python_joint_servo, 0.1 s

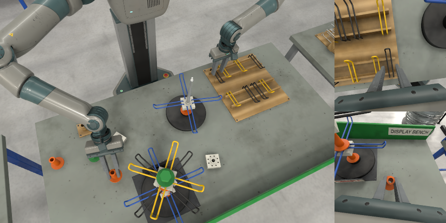R joints 96 51 -121 101 -129 51 -99, 724 -379 74, 54 -10 -84, -20 -98 0, 25. L joints 79 59 -99 134 -108 81 77, 421 275 53, 0 0 -100, 0 -100 0, 38. Torso joints 723. Base. Camera 975 -267 944, -43 20 -88, 40 92 1
right.servo_j([1.676, 0.895, -2.117, 1.761, -2.246, 0.899, -1.726])
right.gripper.move(0.025)
left.servo_j([1.373, 1.028, -1.734, 2.338, -1.880, 1.407, 1.339])
left.gripper.move(0.038)
torso.move(0.723)
base.move(0.000, 0.000, 0.000)

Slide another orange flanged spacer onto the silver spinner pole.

right.servo_j([1.735, 0.904, -2.111, 1.942, -2.264, 1.019, -1.635])
right.gripper.move(0.000)
left.servo_j([1.368, 1.027, -1.737, 2.333, -1.886, 1.403, 1.338])
torso.move(0.725)
